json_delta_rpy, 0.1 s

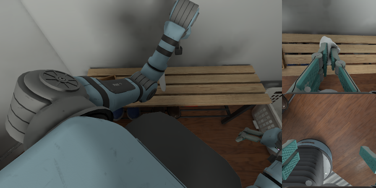R 455 -211 650, 0 0 -100, 0 -100 0, 120. L 535 299 828, 45 32 -83, 70 -71 10, 6. Camera 84 47 1238, 36 35 -86, 69 -72 -1

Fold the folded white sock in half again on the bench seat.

{"left": {"grip": 0.06}}
